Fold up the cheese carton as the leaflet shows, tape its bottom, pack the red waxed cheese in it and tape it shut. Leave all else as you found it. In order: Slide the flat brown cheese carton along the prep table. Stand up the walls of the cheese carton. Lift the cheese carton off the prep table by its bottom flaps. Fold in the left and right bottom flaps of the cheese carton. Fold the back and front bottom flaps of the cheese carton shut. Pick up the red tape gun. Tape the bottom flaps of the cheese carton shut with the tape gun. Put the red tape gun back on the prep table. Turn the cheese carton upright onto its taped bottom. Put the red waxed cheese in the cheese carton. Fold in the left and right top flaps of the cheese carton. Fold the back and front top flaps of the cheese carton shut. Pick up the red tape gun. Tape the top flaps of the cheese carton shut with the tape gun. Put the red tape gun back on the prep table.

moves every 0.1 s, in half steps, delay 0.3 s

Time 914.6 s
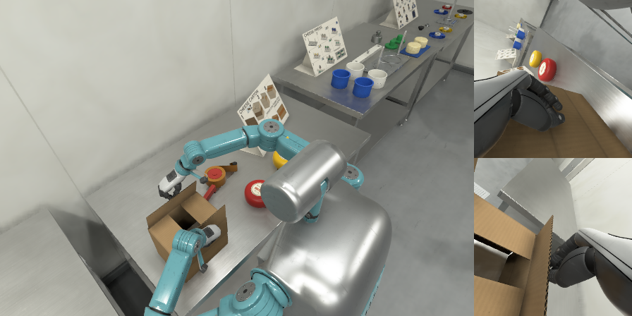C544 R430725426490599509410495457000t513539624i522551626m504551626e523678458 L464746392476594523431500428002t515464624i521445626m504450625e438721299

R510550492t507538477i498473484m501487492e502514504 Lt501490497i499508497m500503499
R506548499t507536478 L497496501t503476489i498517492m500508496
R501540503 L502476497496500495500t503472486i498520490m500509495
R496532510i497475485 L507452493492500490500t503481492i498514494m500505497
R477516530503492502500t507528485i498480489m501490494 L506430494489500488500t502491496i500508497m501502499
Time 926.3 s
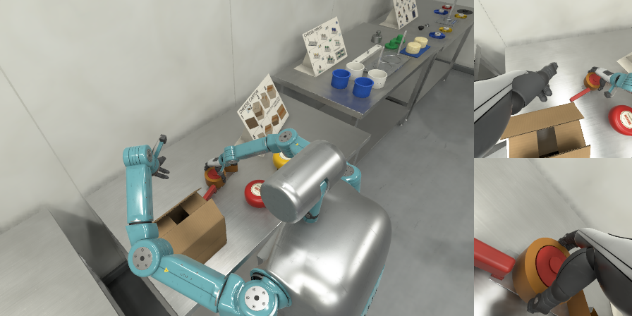C544 R462782505500600500422500563096t515491623i521608622m503605625e545702474 L436697430564575517571451449000t564404580i523419605m505416611e435685346

R500414500e517452511 L500500500
R500418500e512452507
R500416500e513456506
R498418499e510460504
R498418499t499539500m502478501e511464502
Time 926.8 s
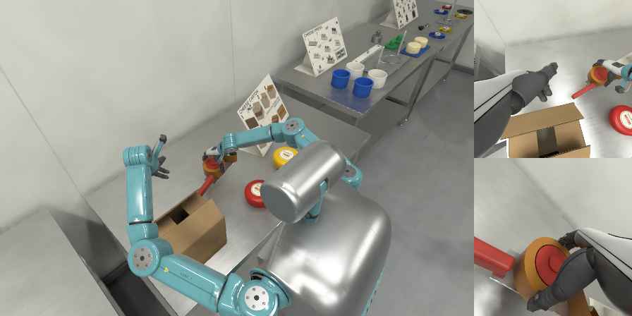C544 R462762506500600500422500563096t516492624i522610621m503607625e550691478 L436697430564575517570451449000t564404580i523419605m505416611e436685346

R499416497e509464501
R503414492502500501500e512458500
R504414479502500504500e518460502
R507416458504502509500e528456503
R513422437504502512500
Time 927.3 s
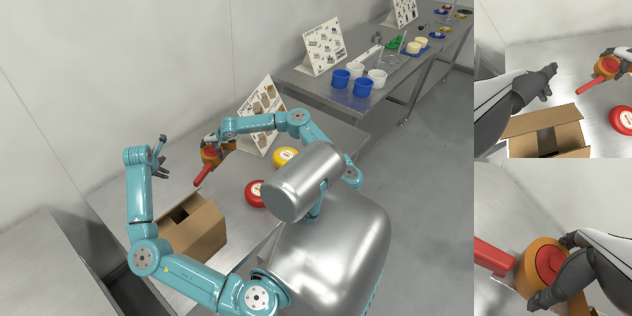C544 R462741506500600500422500563096t516492624i522610621m504608625e552681479 L436697430564575517571451449000t564404580i523419605m505416611e436685346

R516430421508502514500
R515436411508504517500
R516438406510504518500
R517438407511504521500 L507504500e498498492
R517438407513504525500 L523510498
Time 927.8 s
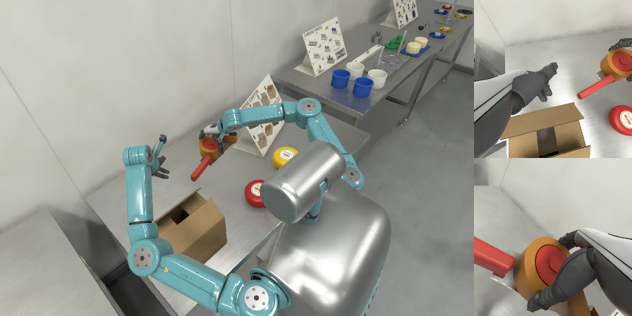C544 R464721493492600505423491563096t516492624i522610621m504608625e560670480 L436697430564575517570451449000t564404580i523419605m505416611e435685346

R518442410515504528500 L535516496
R516450418517506529500 L538520495
R514456429516506531500t499538501i497472506e487478490 L538518495
R512464439516506531500 L538518495
R510474457513504525500 L533514497
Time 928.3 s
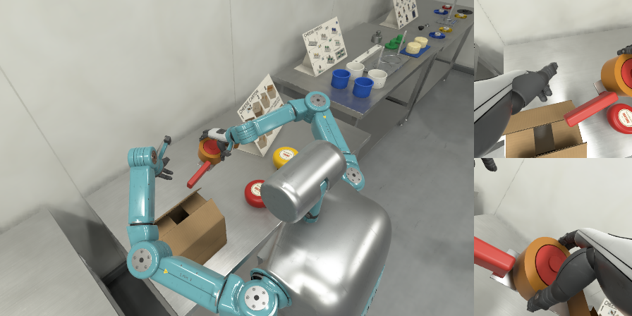C544 R468705470471594517430467564096t516492624i522610621m504608625e565664479 L441699429564575516571451449000t564404580i523419605m505416611e435686345

R504488479506502513500 L518508497
R500496496
hold
hold
L531520503503504499500
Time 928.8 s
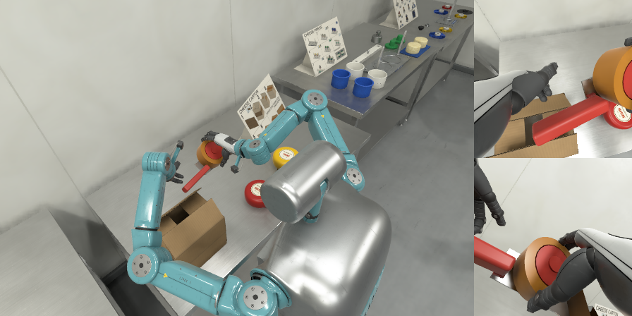C544 R470697457452582530443445561096t515491623i521611621m504608625e561661477 L449703428564575517571451449000t564404580i523419605m505416611e434690343

L561540505506506499500
L570544501506506499500
L559532496
Rt498538501m503477502 L535516496
hold
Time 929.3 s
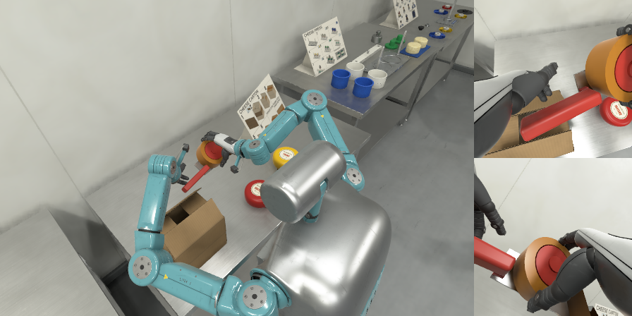C544 R470697457452583529443445561096t515492623i521611621m504608625e561661477 L455707429565574517569452446000t564404580i523419605m505416611e434694343

L501500498
hold
hold
Li500513493m500515492
Rt501537501m502477501
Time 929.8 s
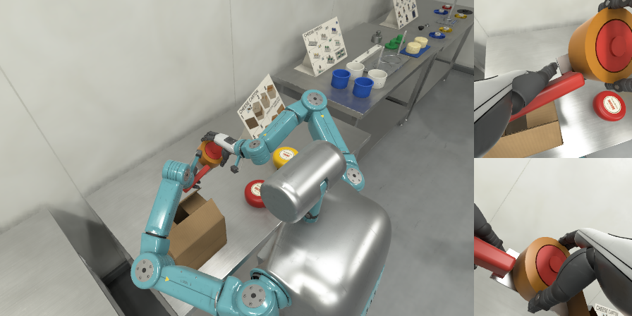C544 R470697457452583529443445561096t514492623i521611621m504608625e561661477 L463712428565574517568452445000t564404580i523419605m505416611e435698342

Li500513493m500514492
Li499510491m500511490
Li499509491m500510490
Lm500509489
Li500498503m500507489
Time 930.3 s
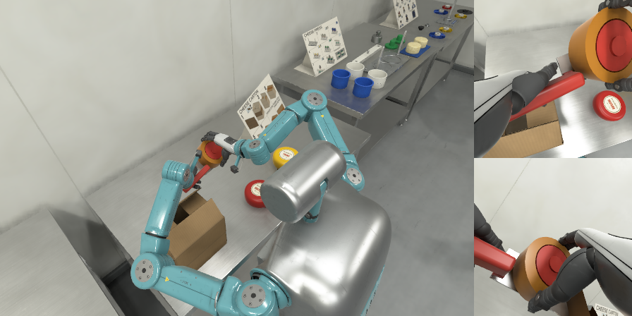C544 R470697457452583529443445561096t514492623i521611621m504608625e561661477 L463711428565574517568452445000t564404580i523434597m505431602e435698342

Lm500507489
Lm500507488
Lm500507488
Lm500506488
Li500502498m500500499
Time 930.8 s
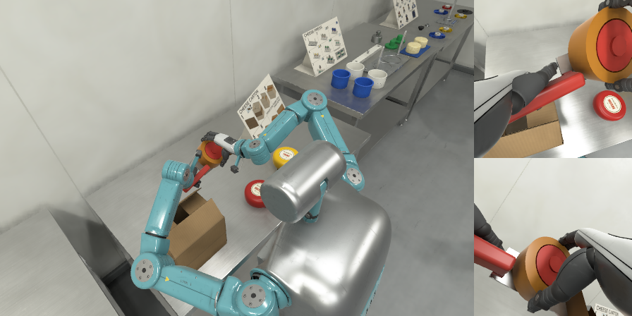C544 R470697457452583529443445561096t515492623i521611621m505608625e561661477 L463711428565574516568452445000t564404579i522437595m505445584e435698343

Li500503497m500500499
Li500504497m500500498
Li500504496m500500497
Li500504495m500501496
Li500504495
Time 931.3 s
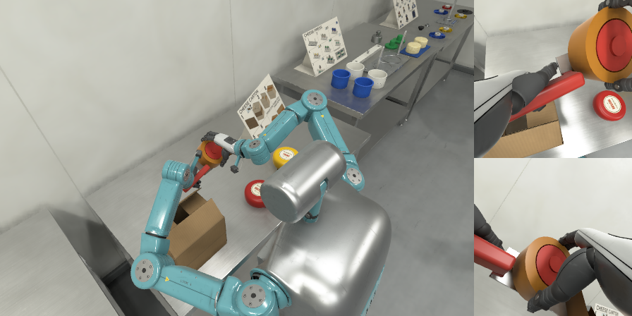C544 R470697457452583529443445561096t515492623i521611621m505608625e561661477 L463712428565574517568452445000t564404579i522438593m505450577e435698342

Li500504495m500501495
hold
Li500503496m500501495
Li501503496m500501495
Li501503495
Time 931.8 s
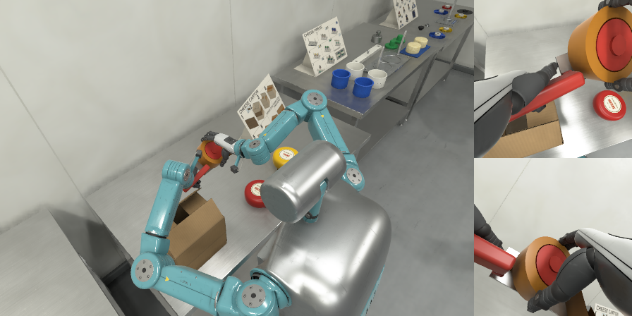C544 R470697457452583529443445561096t515492623i521611621m505608625e561661477 L463712428565574516568452445000t564404579i522443589m505451575e435698343

Rt501536501m501476501 Li501503495m500501495
Lm500501494
Li500503495
Li500503495
L500500500i500503495m500501494
L499502502i500503495
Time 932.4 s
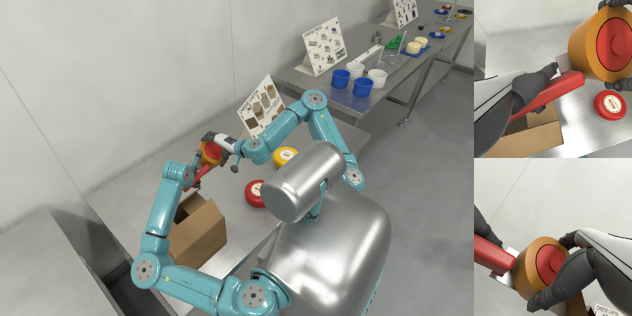C544 R470697457452583529443445561096t516492623i521611621m505607626e561661477 L463712428565574516568452445000t564404579i522446586m505453573e435698343

L500504504i500503495
L500506504i500503495
L501506503i500503493
L501506503
L502506504i500503494m500500493
